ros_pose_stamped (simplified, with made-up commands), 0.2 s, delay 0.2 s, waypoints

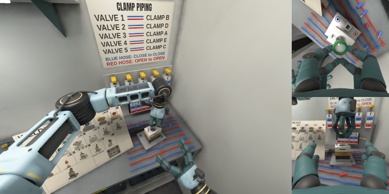R 357 -65 1011, 77 64 7, 64 -77 0, 112, tips 19 -66 131, 19 66 131, -19 66 131, -19 -66 131. L 480 9 1032, -1 1 -100, 97 -25 -1, 29, tips 19 22 130, 19 -23 131, -19 -5 130, -19 5 130. Base. Camera 138 13 1478, 77 12 -62, 16 -99 0
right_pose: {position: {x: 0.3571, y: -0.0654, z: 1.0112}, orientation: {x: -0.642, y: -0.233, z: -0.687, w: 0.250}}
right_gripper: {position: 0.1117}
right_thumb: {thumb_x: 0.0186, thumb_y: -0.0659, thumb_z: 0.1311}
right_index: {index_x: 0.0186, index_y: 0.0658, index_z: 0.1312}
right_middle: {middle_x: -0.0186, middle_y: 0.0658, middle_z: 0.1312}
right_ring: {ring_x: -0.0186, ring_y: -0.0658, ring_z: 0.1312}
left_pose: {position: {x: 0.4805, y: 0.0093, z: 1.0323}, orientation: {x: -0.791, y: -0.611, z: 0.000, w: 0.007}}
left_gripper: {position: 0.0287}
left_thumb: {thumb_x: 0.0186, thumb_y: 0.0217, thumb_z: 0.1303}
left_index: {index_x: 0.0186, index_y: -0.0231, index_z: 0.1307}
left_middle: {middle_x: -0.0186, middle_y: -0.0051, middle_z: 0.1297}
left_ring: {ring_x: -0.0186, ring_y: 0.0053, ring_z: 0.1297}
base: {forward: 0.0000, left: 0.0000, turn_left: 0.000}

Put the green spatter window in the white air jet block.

right_pose: {position: {x: 0.3573, y: -0.0655, z: 1.0110}, orientation: {x: -0.639, y: -0.236, z: -0.688, w: 0.250}}
right_thumb: {thumb_x: 0.0186, thumb_y: -0.0658, thumb_z: 0.1312}
right_index: {index_x: 0.0186, index_y: 0.0657, index_z: 0.1312}
right_middle: {middle_x: -0.0186, middle_y: 0.0657, middle_z: 0.1312}
right_ring: {ring_x: -0.0186, ring_y: -0.0657, ring_z: 0.1312}
left_pose: {position: {x: 0.4820, y: 0.0082, z: 1.0200}, orientation: {x: -0.794, y: -0.608, z: -0.001, w: -0.001}}
left_gripper: {position: 0.0150}
left_thumb: {thumb_x: 0.0186, thumb_y: 0.0077, thumb_z: 0.1251}
left_index: {index_x: 0.0186, index_y: 0.0007, index_z: 0.1217}
left_middle: {middle_x: -0.0186, middle_y: 0.0133, middle_z: 0.1194}
left_ring: {ring_x: -0.0186, ring_y: -0.0132, ring_z: 0.1194}
base: {forward: 0.0006, left: -0.0006, turn_left: 0.000}
